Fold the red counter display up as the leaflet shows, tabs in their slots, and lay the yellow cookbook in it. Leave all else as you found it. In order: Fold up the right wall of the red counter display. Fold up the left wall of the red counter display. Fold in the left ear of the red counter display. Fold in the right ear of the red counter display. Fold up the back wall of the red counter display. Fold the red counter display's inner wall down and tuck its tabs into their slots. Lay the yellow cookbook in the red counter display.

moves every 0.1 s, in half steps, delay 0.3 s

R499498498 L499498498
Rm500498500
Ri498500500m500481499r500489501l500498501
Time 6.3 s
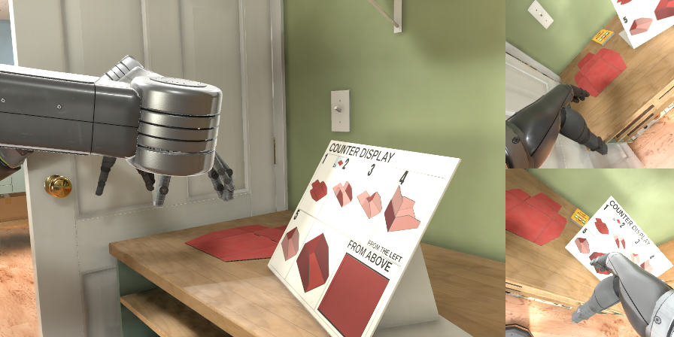C507 R472538464500600500592500540096t515488623i521606624m504606625r487607622l472604602e478504381 L424545535500600500408500460096t515512623i521394624m504394625r487393622l472396602e335535537

Ri496500500m500456485r500458494l502476507
Ri495500500m502444462r502436467l506446496
Rm502458456r503448447l507438468
Ri498500500m502481468r502475456l504461454
Rl502488462
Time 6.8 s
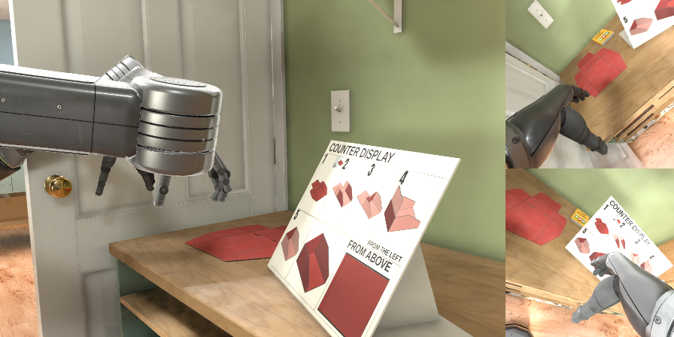C507 R472538464500600499592501540086t515488623i518605624m504574618r487579621l473590608e478504381 L424545536500600500408500460096t515512623i521394624m504394625r487393622l472396602e335535537

Rm500499494
Rm500500495r500501495l501501494
Rr500500498l500500498
R497500497501500502500r500500498
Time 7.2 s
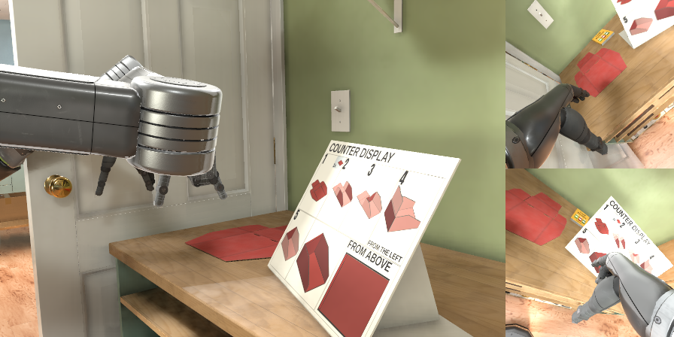C507 R472538464500600499592500540071t515488623i516605624m506543579r490539571l478539563e478504381 L424545536500600500408500460096t515512623i521394624m504394625r487393622l472396602e335535537

R491504499503502508500r500500498e500498500
R484508502504502511500r500500498e501496497
R478510503505504515500r500501499e502490499
R470512504507506521500r500501499e502490499
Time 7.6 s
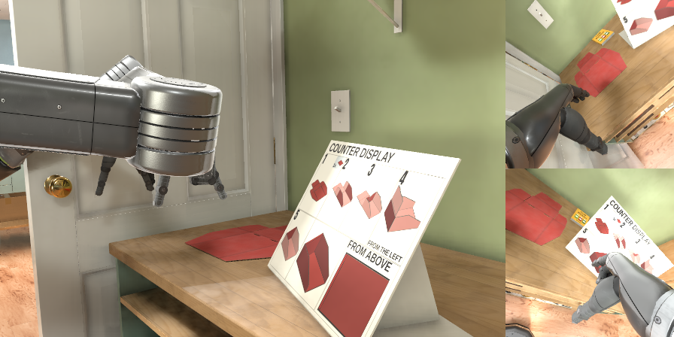C507 R471538464499600500592501540072t515488623i516605624m506544574r490539568l478539560e478504381 L424545536500600500408500460096t515512623i521394624m504394625r487393622l472396602e335535537

R463514504507508527500e502486499
R457516504507510533500e502490495
R452514502507514538500e502486495
R446514502506518542500e504484492
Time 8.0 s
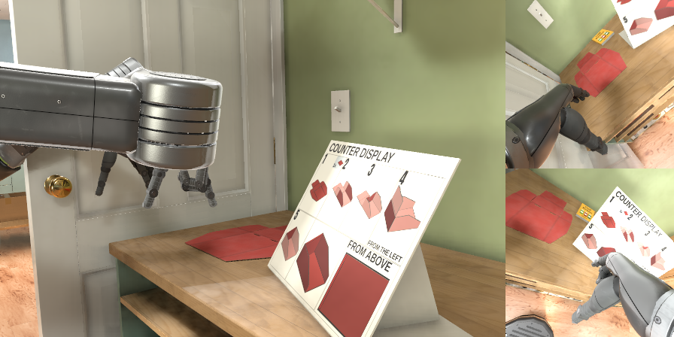C507 R466541465486599504592511537072t515488623i516605624m506544574r490540566l478539560e478502381 L424545535500600500408500460096t515512623i521394624m504394625r487393622l472396602e335535537

R439510502506522547500e503478497
R435506502505528551500e502480495
R432500500503534556500e502476495
R432494500500540561500e502478493
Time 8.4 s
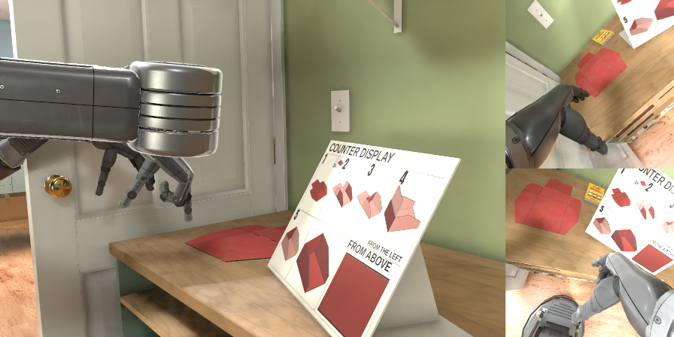C507 R454544467461591511589535528072t515488623i516605624m506544574r490540566l478539560e478499380 L424545535500600500408500460096t515512623i521394624m504394625r487393622l472396602e335535537

R433488502496546567500e502478493
R436480503493554570500e501476491
R443474505487560572500e501472491
R450466509481566574500e500472494
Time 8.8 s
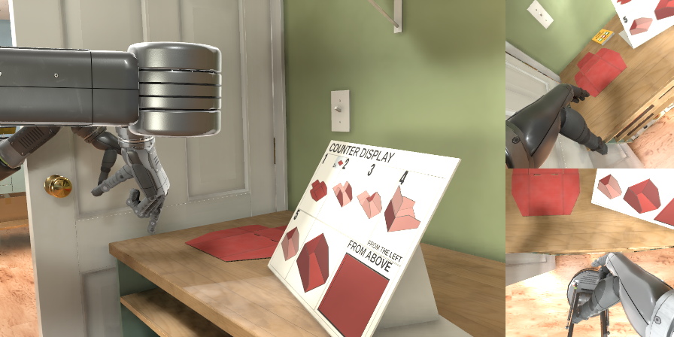C507 R439543468433569526573568508072t515488623i516605624m506544574r490540566l478539560e479495378 L424545535500600500408500460096t515512623i521394624m504394625r487393622l472396602e335535537

R461460516476570576500e500472494
R474454522472574578500e500472489
R486454526466578580500e500474489
R501456527463582581500e500474487 Le498498501
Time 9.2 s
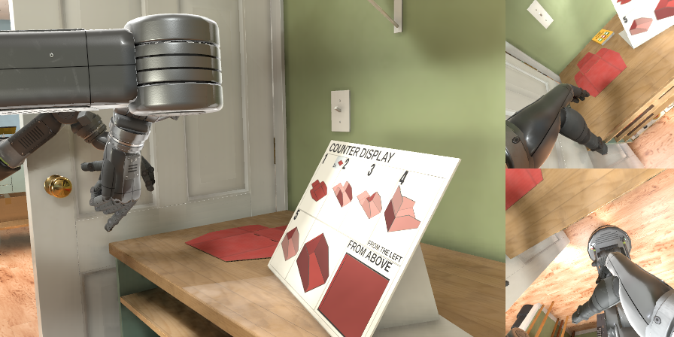C507 R427537471424536554527593476072t515488623i516605624m506544574r490540566l478539560e479490376 L424545535500600500408500460096t515512623i521394624m504394625r487393622l472396602e335535537

R517458530459586584500e499472485 Le499498503
R532464531457586583500e498472484
R547468532455586584500e497470486
R559476528456588585500e496474489
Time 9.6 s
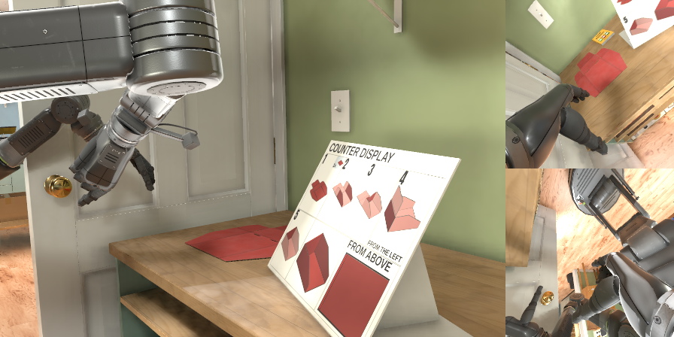C507 R426527478450517585456580459072t515488623i516605624m506544574r490540566l478539560e479483374 L424545536500600500408500460096t515512623i521394624m504394625r487393622l472396602e334535537

R568484525456590587500e497474484
R574492519456590585500
R581502512458592585500
R584512504459594584500
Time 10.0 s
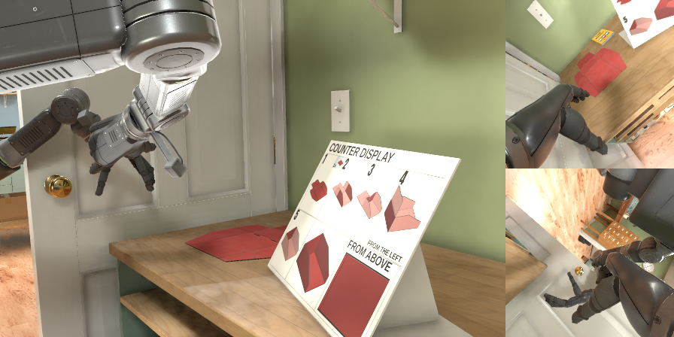C507 R438522485496531595404525488072t515488623i516605624m506544574r490540566l478539560e479477372 L424545535500600500408500460096t515512623i521394624m504394625r487393622l472396602e334535537

R583520496463596583500
R582528486464596578500
R578536475468596573500
R568540465471592563500
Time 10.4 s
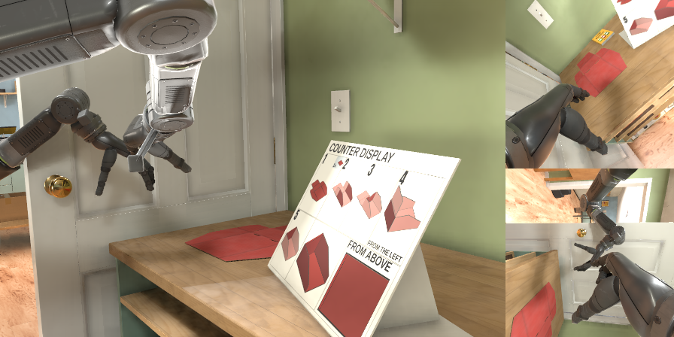C507 R456525487524565573418473551072t515488623i516605624m506544574r490540566l478539560e478472370 L424545535500600500408500460096t515512623i521394624m504394625r487393622l472396602e334535537

R561540455475588555500e492478507
R551538451476582547500
R545536446478578540500
R535534443480572533500e494482506
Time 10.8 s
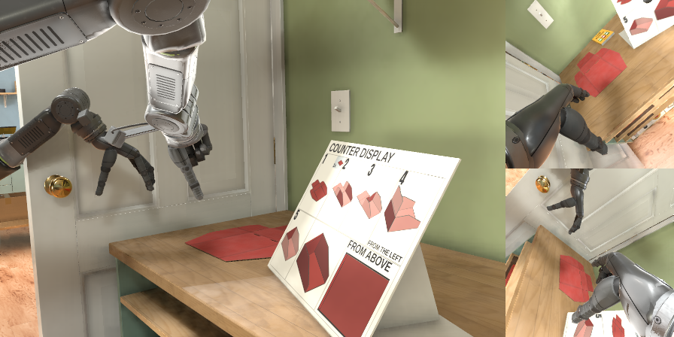C507 R472534481522590538485464592072t515488623i516605624m506544574r490540566l478539560e476467369 L424545536500600500408500460096t515512623i521394624m504394625r487393622l472396602e334535537

R529528443483564525500e493480509
R524524447485558518500e493480509
R518520449486552515500e493482509
R514516455488544513500
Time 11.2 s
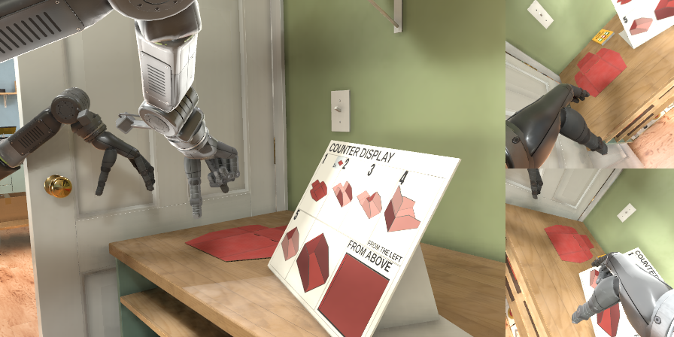C507 R480542469510598515543482588072t515488623i516605624m506544574r490540566l478539560e475463370 L424545535500600500408500460096t515512623i521394624m504394625r487393622l472396602e334535537

R511510460491536510500
R510508467492528507500
R507506472493522505500e496490506
R502502482494514502500
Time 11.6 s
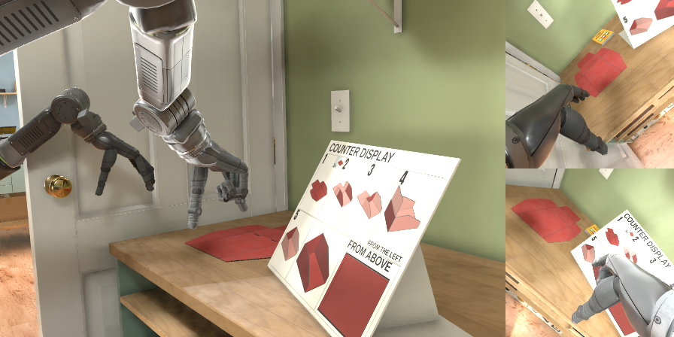C507 R484546459503600504572495569072t515488623i516605624m506544574r490540566l478539560e474460371 L424545536500600500408500460096t515512623i521394624m504394625r487393622l472396602e334535537

R499500492
hold
hold
hold
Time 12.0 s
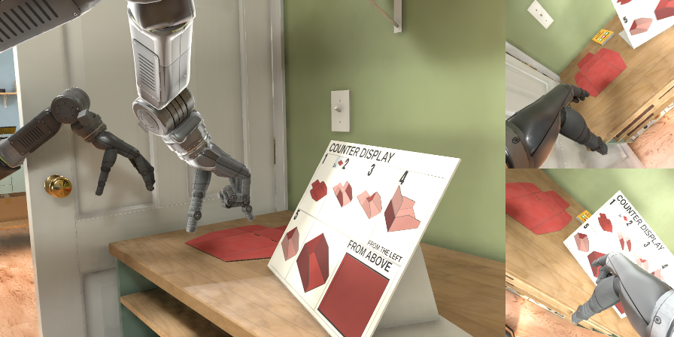C507 R485547455500600500581500558072t515488623i516605624m506544574r490540566l478539560e473459372 L424545535500600500408500460096t515512623i521394624m504394625r487393622l472396602e334535537

hold
hold
R499496496
hold
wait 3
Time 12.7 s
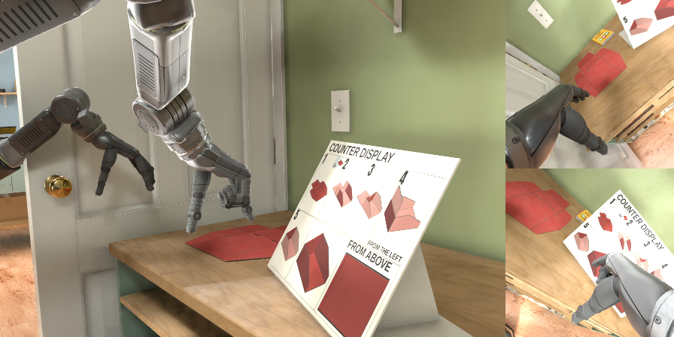C507 R485547454500600500581500558072t515488623i516605624m506544574r490540566l478539560e473458372 L424545535500600500408500460096t515512623i521394624m504394625r487393622l472396602e334535537

Li499500500m500508500r500503501
Li497500500m500530494r500525500l501510505
Li495500500m501553474r501555484l504540505
Li495500500m502552453r502560458l507562484
Lm502531457r503539446l506553457
Lm501510474r501513461l503526456
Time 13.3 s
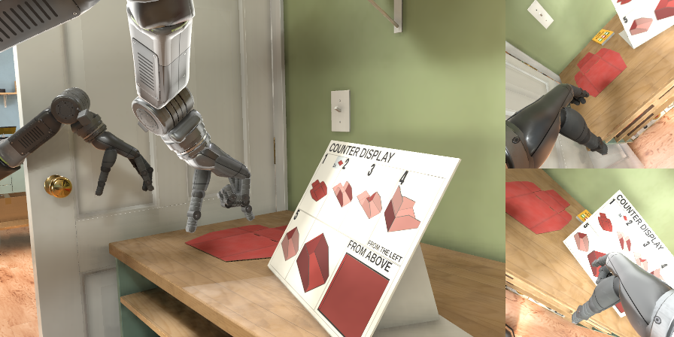C507 R485547454500600500581500558072t515488623i516605624m506544574r490540566l478539560e473458372 L424545535500600500408500460093t515512623i519394624m504414623r487408623l472401605e334535537

Lr501501483l500503472
Lr500500495l500500493
Ll501500498
Lr500500499l501500498
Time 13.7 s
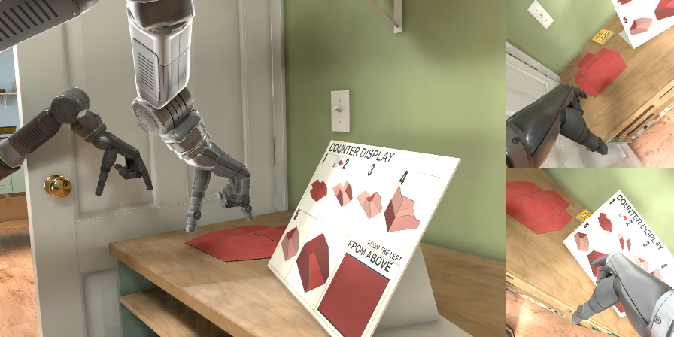C507 R485547454500600500581500558072t515488623i516605624m506544574r490540566l478539560e473458372 L424545535500600500408500460072t515512623i515395624m506456576r490460569l479462566e334535537

hold
L501498497
L507502495
L521510493497500499500e525520491
L542518487493500498500e546536486
L564528478491500499500e569544480
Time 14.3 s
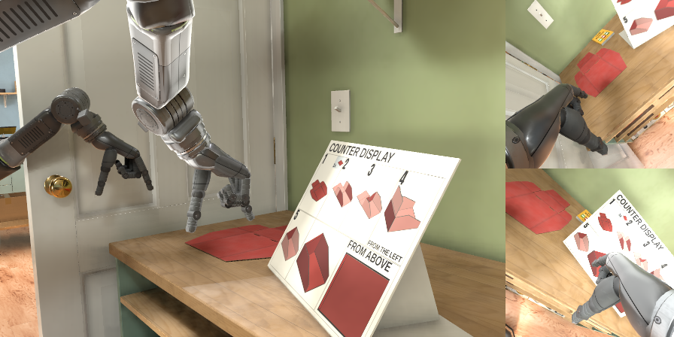C507 R485547454500600500581500558072t515488623i516605624m506544574r490540566l478539560e473458372 L424545535500600500408500460072t515512623i515395624m506456575r490460566l479461560e334535537

L586530466491504499500e589544477
L603528449493508498500e606540471
L612518433497512499500e618530469
L615508422504514499500e623518465
